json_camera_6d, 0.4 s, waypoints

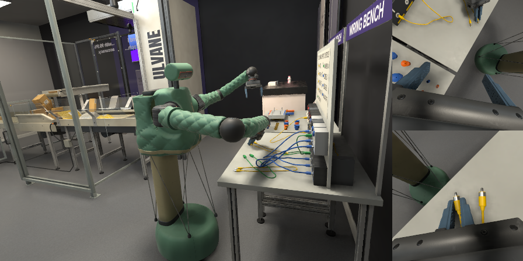R 387 91 1577, -22 70 68, 85 -20 49, 12. L 477 -287 1818, 4 98 -19, -99 7 12, 110. Base. Camera 1374, -10 -97 -24
{"right": {"position": [0.387, 0.091, 1.577], "rotation": [-0.478, -0.686, 0.548, 0.850, -0.204, 0.486], "gripper": 0.012}, "left": {"position": [0.477, -0.287, 1.818], "rotation": [-0.135, -0.180, -0.974, -0.990, 0.068, 0.125], "gripper": 0.110}, "base": [0.000, 0.000, 0.000]}

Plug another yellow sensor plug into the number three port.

{"right": {"position": [0.438, 0.039, 1.541], "rotation": [-0.124, -0.749, 0.651, 0.992, -0.109, 0.063], "gripper": 0.000}, "left": {"position": [0.477, -0.287, 1.818], "rotation": [-0.135, -0.180, -0.974, -0.990, 0.068, 0.125], "gripper": 0.110}, "base": [0.000, 0.000, 0.000]}
